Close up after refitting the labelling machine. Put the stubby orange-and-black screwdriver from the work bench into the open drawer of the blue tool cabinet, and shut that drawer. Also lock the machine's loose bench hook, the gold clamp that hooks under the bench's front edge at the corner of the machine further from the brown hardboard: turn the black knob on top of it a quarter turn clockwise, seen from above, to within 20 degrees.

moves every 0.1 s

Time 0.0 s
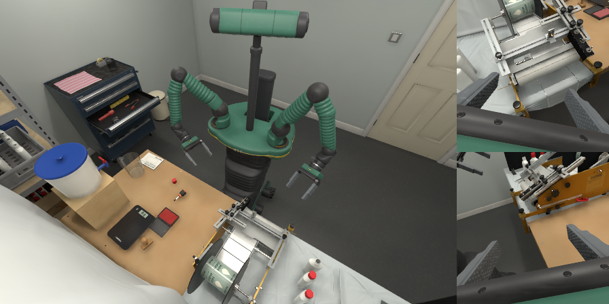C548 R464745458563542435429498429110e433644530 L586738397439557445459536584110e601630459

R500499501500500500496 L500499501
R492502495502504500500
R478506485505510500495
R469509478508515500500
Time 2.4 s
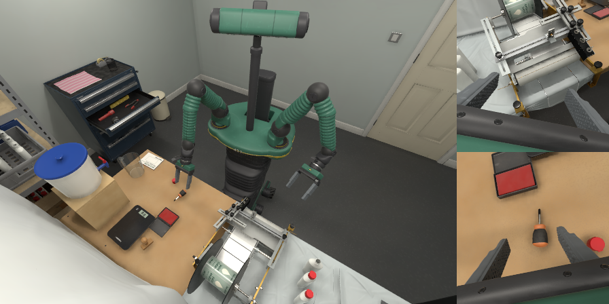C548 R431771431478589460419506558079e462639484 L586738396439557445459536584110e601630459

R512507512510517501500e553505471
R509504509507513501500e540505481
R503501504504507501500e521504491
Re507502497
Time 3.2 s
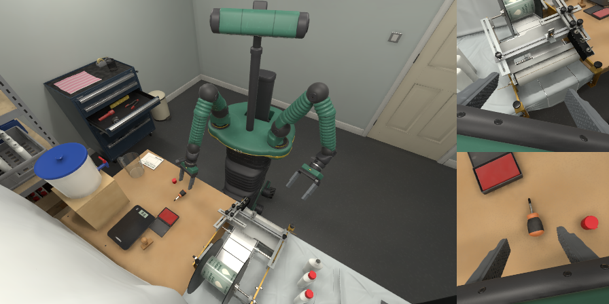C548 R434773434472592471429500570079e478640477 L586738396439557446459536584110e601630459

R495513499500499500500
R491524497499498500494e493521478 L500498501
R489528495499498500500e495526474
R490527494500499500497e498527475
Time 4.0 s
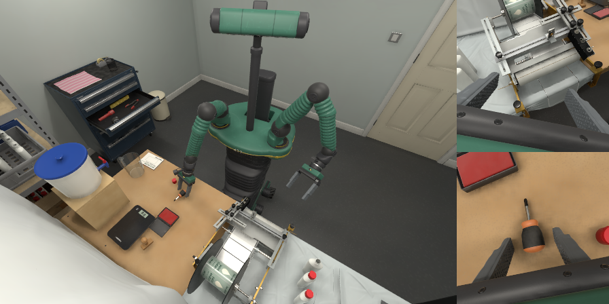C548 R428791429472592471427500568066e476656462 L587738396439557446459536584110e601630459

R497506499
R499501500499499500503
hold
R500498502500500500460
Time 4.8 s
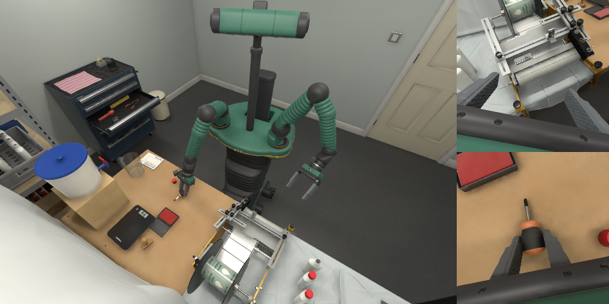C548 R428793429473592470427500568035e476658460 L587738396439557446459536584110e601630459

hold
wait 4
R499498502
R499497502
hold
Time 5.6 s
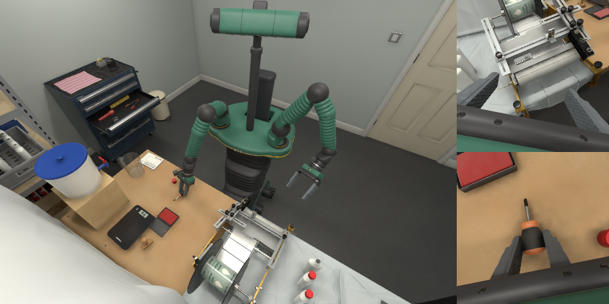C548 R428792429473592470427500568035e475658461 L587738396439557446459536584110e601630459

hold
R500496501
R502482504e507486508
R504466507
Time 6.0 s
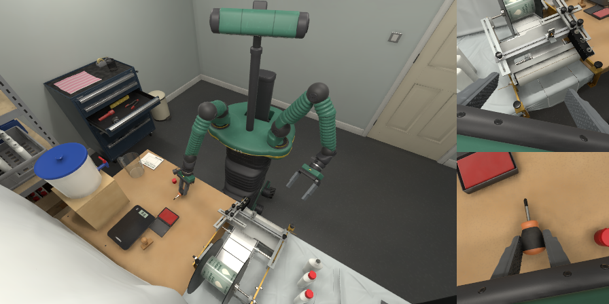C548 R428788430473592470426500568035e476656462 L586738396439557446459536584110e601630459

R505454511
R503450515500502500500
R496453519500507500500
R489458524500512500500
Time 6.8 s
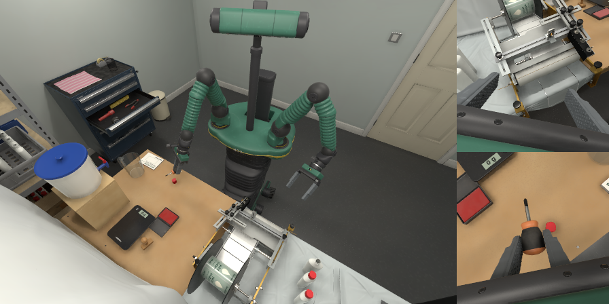C548 R421756449465592480452501588035e474630495 L587738396439557446459536584110e601630459

R480479534500519500500
R480482533501519500500
R480485533501519499500
R479489533500519499500
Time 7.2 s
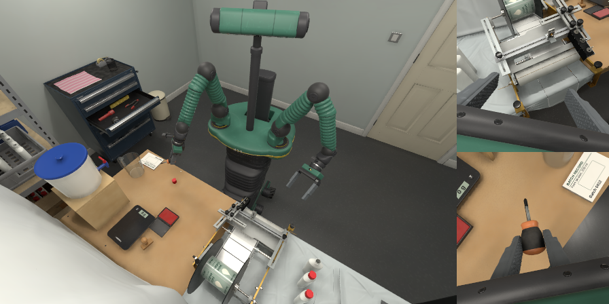C548 R413749462462592490477501597035e475626503 L587738396439557446459536584110e601630459

R479493534500518500500
R480495534501518500500
R482497532501518500500
R484498528500516500500
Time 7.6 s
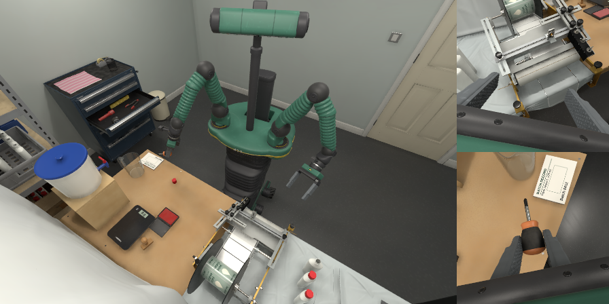C548 R405748475461592501503500600035e473626505 L587738396439557446459536584110e601630459

R490498518500509500500
hold
hold
R500499501500500501500
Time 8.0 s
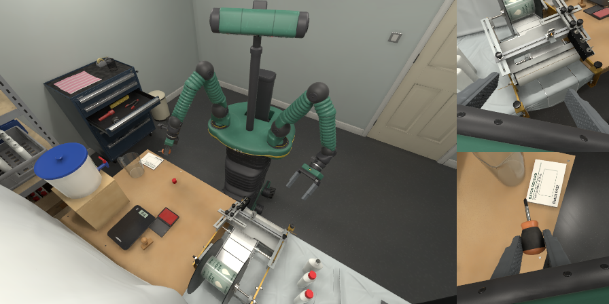C548 R403748478461592503508500600035e472626506 L587738396439557446459536584110e601630459

R500499501
hold
hold
B500499499
B500494498
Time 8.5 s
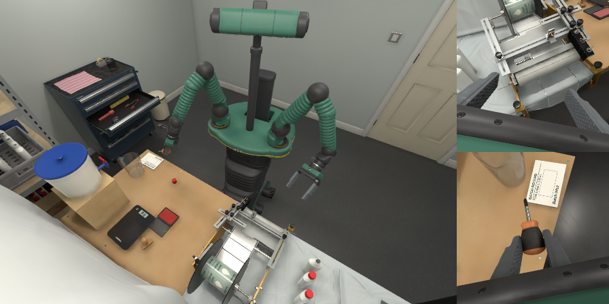C548 R403748478461592503508500600035e472626505 L586738396439557446459536584110e601630459

B500487495
B500481492
B500475489
B499468486
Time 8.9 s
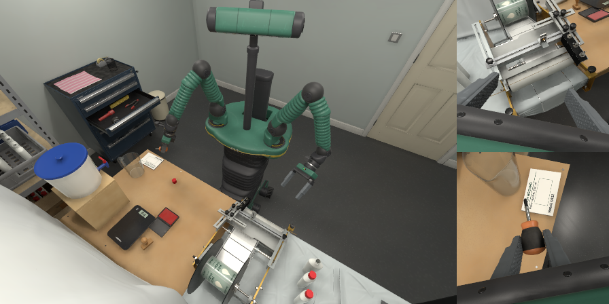C548 R396747485461592504510500599035e465626510 L577738399437557447461536585110e592629462

B499462484
B499457482
B499453480
B499448478
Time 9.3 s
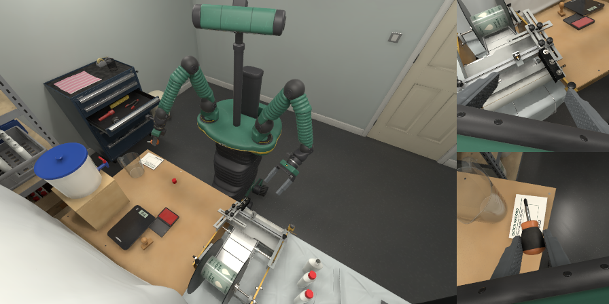C548 R377748502461592506516500599035e448626523 L554738406435557451466536587110e573629468

B499443475
B499439474
B498436473
B498433471
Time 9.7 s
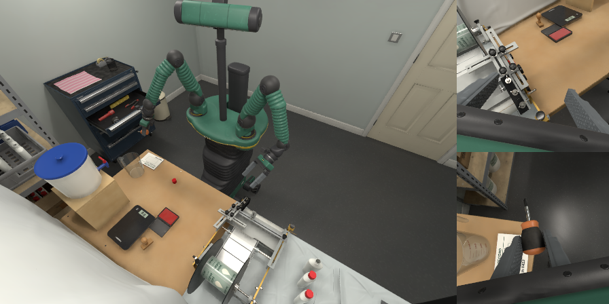C548 R353748527462592509524500597035e426626543 L522738417431557456473536589110e545629478

B498431470
B498429470
B498428469
B498428469
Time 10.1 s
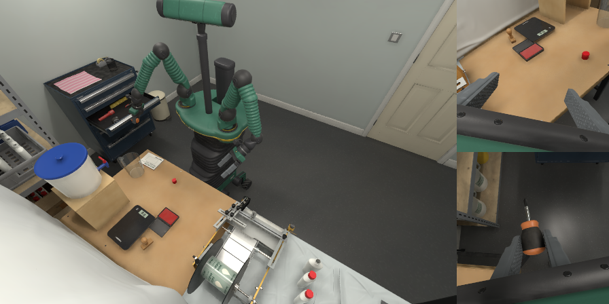C548 R328748560463592512533500595035e402626569 L485738435427557463481536591110e515630492

B498428469
B498429469
B498431470
B498432471
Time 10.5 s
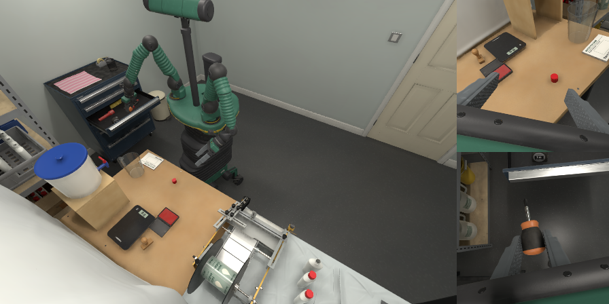C548 R305748595464592516541501591035e380626597 L450738455424557470490536593110e485630510

B498435472
B498438474
B498442475
B499445477
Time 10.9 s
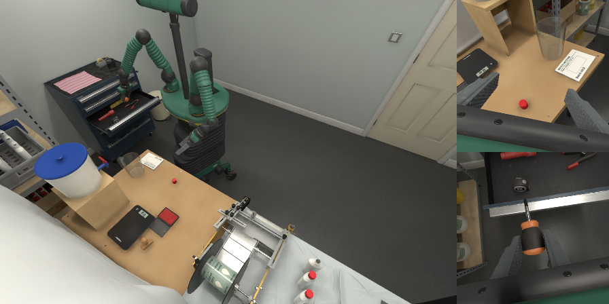C548 R288748627466592519549501587035e363626623 L421737477422557476498536593110e461630527

B499450479
B499455481
B499461483
B500467485
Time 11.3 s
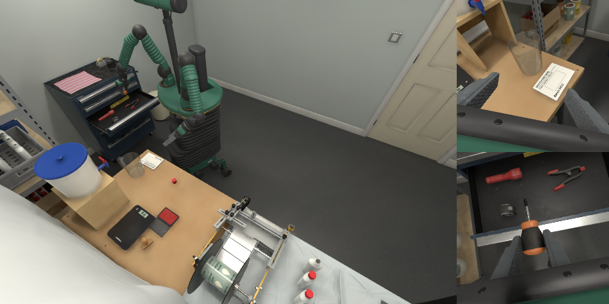C548 R277748652467592520554501584035e352626643 L401737494421557480503536593110e444630542

B500473488
B500478491
B500485493
B500492496
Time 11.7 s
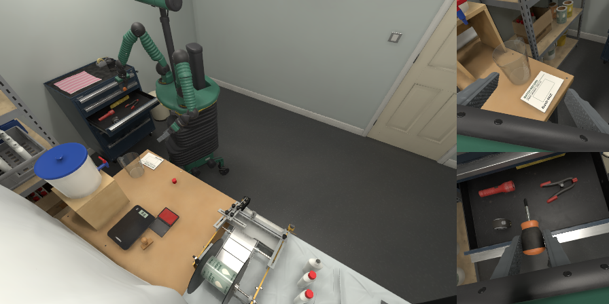C548 R273748664468592522556501583035e347626653 L391737502420557483506536593110e436630549

hold
hold
hold
hold
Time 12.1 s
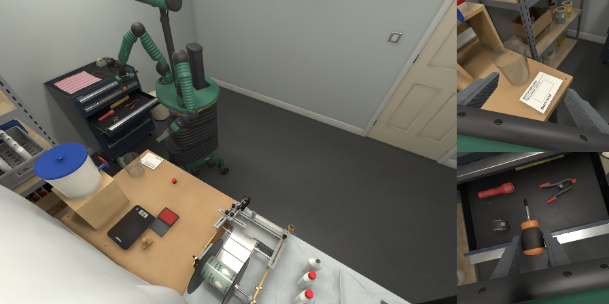C548 R273748664467592522557500582035e347626653 L391738502420557483506536593110e435630549

hold
hold
hold
hold
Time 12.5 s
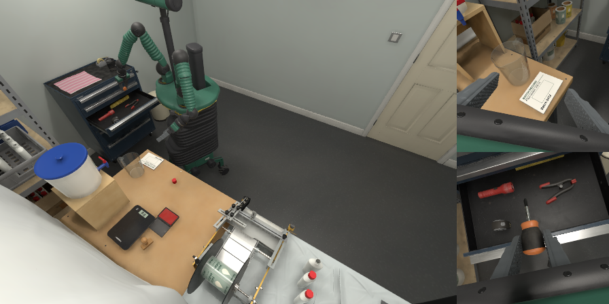C548 R273748665467592522557500582035e347626653 L391738502420557483506536593110e435630549

hold
R493515504
R484533508
R478545511501499500500e451525484
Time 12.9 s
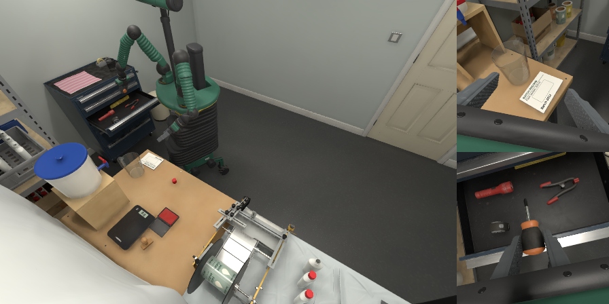C548 R269757666468592522557500582035e339630650 L392738502420557483506536593110e435630549

R475548512e449531484
R476550512e451538481
R476550512
R477550512500499502500
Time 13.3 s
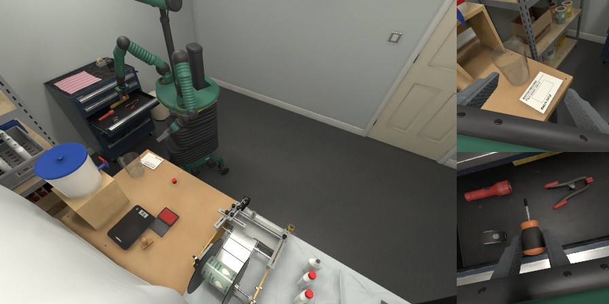C548 R258778671468592522556499583035e318645644 L391738502420557483506536593110e435630549

R477550511
R479550511
R482550510500499501500
R486547509
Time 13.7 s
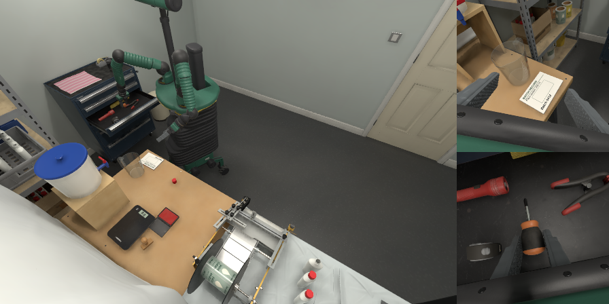C548 R250800675467592522555499584035e304665640 L391738502420557483506536593110e435630550

R488543508
R491539507
R493535505
R495531503
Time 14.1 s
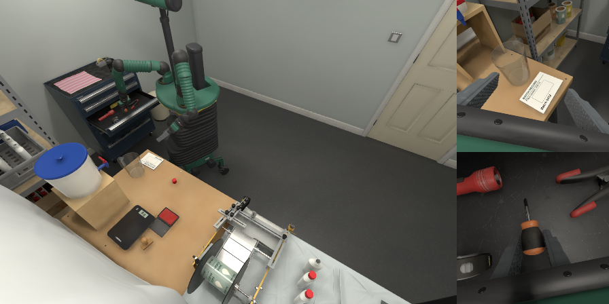C548 R246817677467592522555500584035e297683640 L391738502420557483506536593110e435630550

R497526503
R499521502
R500516501
R501509500
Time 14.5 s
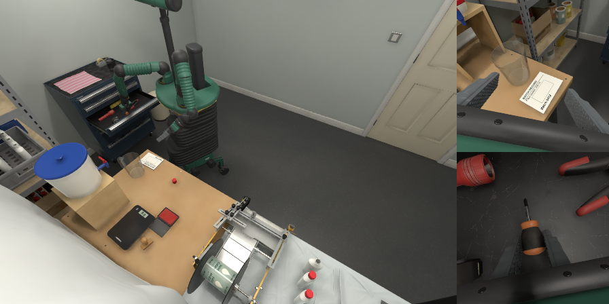C548 R245825678467592522555500584035e295693639 L391738502420557483506536593110e435630550

hold
hold
hold
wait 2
R501501500
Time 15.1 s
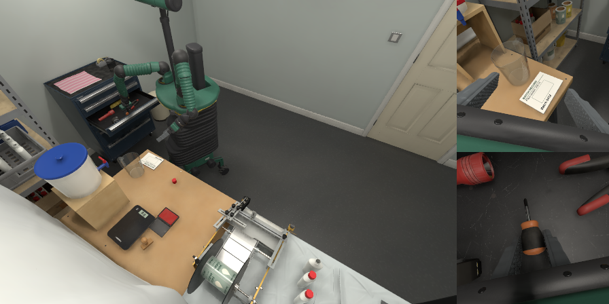C548 R245826678466592522555500584035e295694639 L391738502420557483506536593110e435630550

R501503500
R500504501
R500504501
R501498500
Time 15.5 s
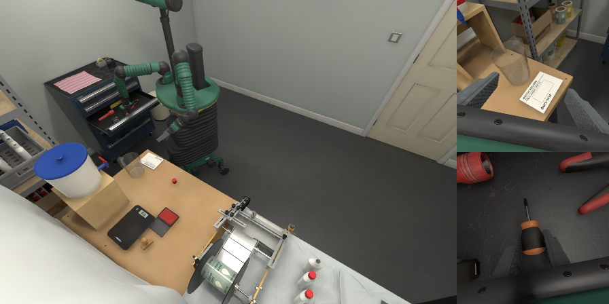C548 R245827678466591522555500584035e295696639 L391738502420557483506536593110e435630549

R501498501
hold
R500499501
hold
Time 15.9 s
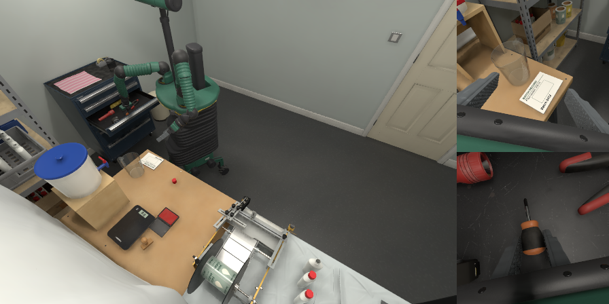C548 R245827678466592522555500584035e295695639 L391738502420557483506536593110e435630550

hold
R501499500500500500523
hold
R500499501
hold
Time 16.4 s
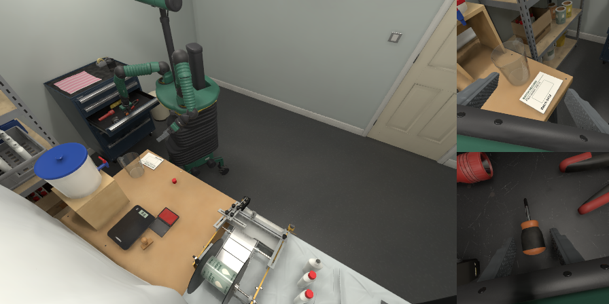C548 R245827678467592522555500584058e295695639 L391738502420557483506536593110e435630550

R501498501
R504487498
R507472496e507476488
R511459494e510464488
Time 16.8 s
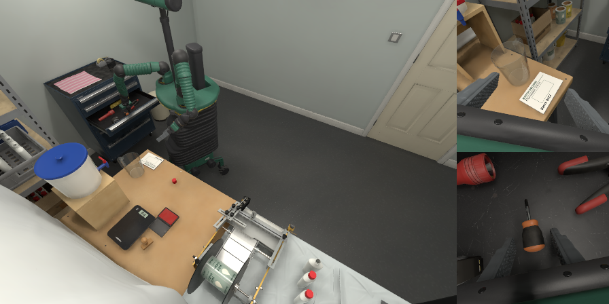C548 R247822677466592522555500584058e297691637 L391738502420557483506536593110e435630550

R513453492e513456491
R519454489e517455489
R525459485e522460483
R532470480e525471476
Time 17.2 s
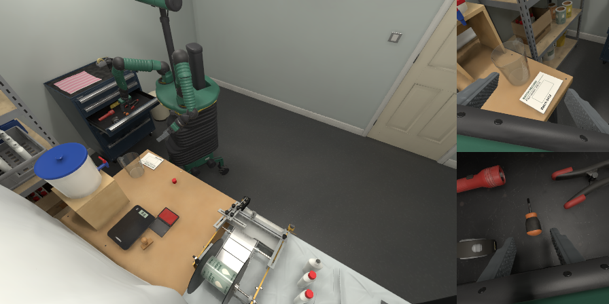C548 R254804672466591522555500584058e304673630 L391738502420557483506536593110e435630549

R536481478e526484470
R536492477e526495466
R534500478e524503466
R532504480e523507469
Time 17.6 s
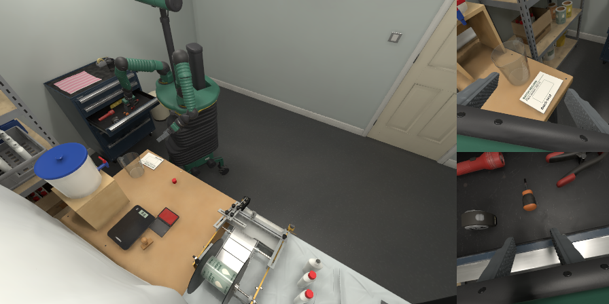C548 R268800663466592522555500584058e315670616 L391738502420557483506536593110e435630550

R529504482e522507473
R527505484e520506478
R526505485500500500500e520505480
R524504486
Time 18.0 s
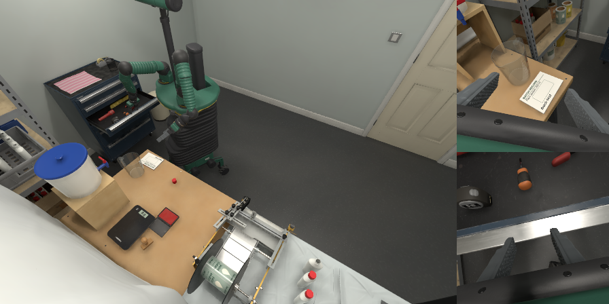C548 R280802655466591522555500584058e324672606 L391738502420557483506536593110e435630550

R521503487
R515502491
hold
hold
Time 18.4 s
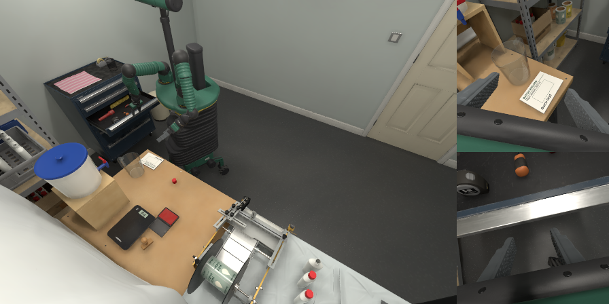C548 R286803651466591522555500584058e330674601 L391738502420557483506536593110e435630550

hold
hold
R499509501
R499518502
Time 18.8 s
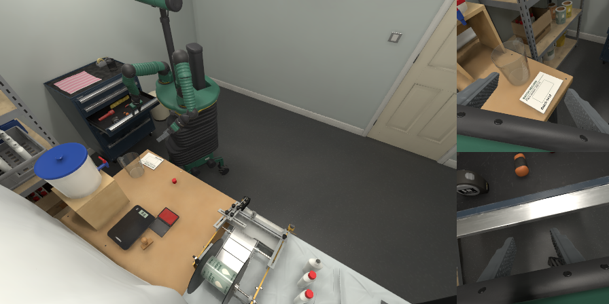C548 R286804651466591522555500584058e329675601 L391738502420557483506536593110e435630550

R498522503
R497521503
R495518504e498525495
R493514506
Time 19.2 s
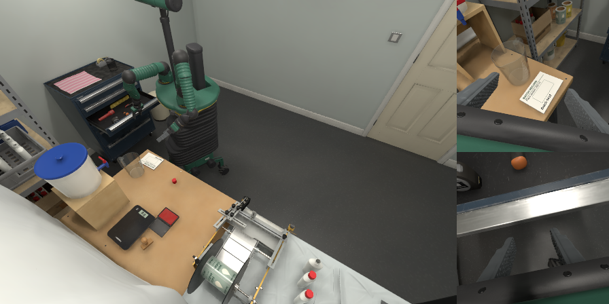C548 R284814652466591522555500584058e327686599 L391738502420557483506536593110e435630550

R492508506
R492502506e496506501
R493499506e499506500
R494499505
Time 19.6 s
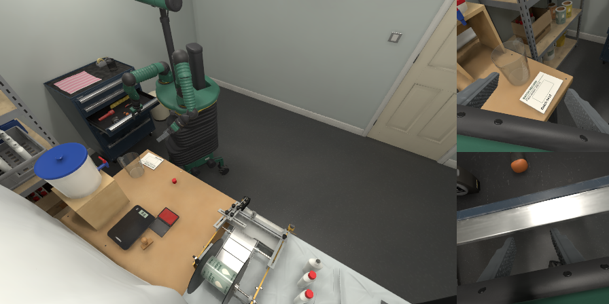C548 R281816654466591522555500584058e325690600 L391738502420557483506536593110e435630550

R494499505500500501500
R493498506e499505500
R489498509e500507498
R485499511501500502500e500511498
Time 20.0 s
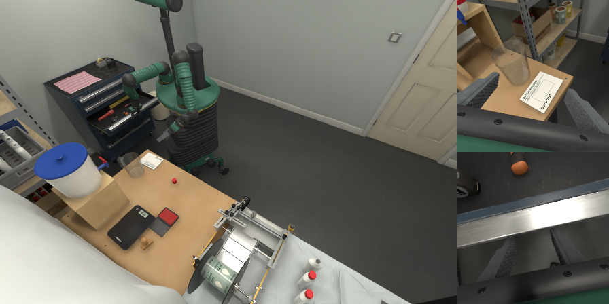C548 R278816656466591522555500584058e324692600 L392738502420557483506536593110e435630550

R479499515502500503500e498515500
R474499518502500503500e492514505
R467499523502500503500
R461499527503500504500
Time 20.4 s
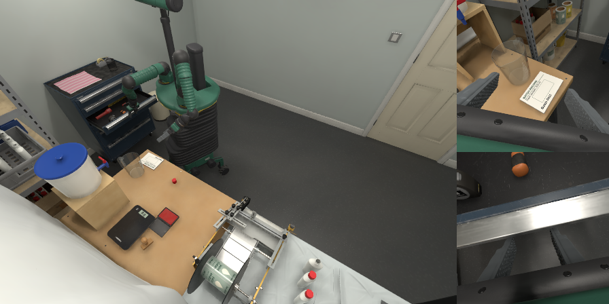C548 R268816662463590524555500583058e320696603 L392738502420557483506536593110e435630550

R457499530504500505500
R455499530504500506500
R455499530503500506500
R455499530503500506500
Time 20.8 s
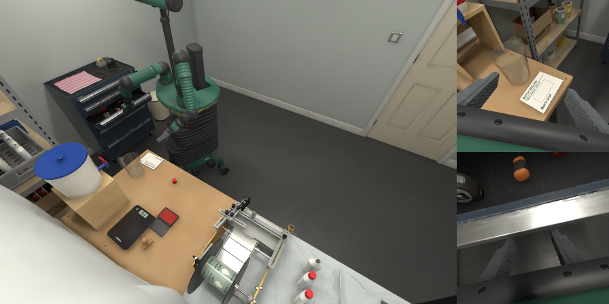C548 R250816674457585529555500583058e311702611 L391738502420557483506536593110e435630550

R456499530503500506500
R458499529503500505500
R463499525502499505500
R468499522502500504500
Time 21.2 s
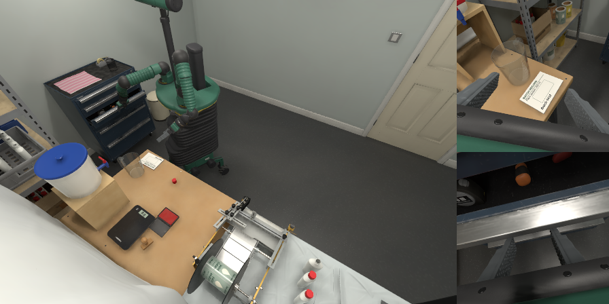C548 R233816686451581532555500583058e303707622 L391738502420557483506536593110e435630550

R474499518502500503500
R478499515501500503500
R482499512501500502500
R485499510501500502500
